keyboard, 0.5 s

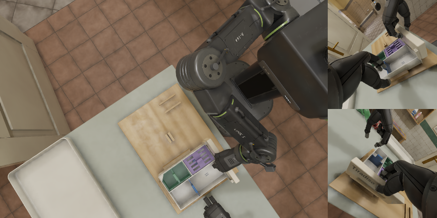R 210 833 -107, 0 100 2, -82 2 -57, 13, tips 13 25 104, 20 51 105, 5 51 105, -8 35 47, -18 35 43. L 176 825 -256, -1 100 0, 67 1 -74, 31, tips 13 -17 104, 20 -61 106, 5 -61 105, -8 -34 55, -18 -33 50. Base. Camera 963, 0 100 9, 100 0 0

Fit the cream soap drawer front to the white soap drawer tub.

R> f3 x13
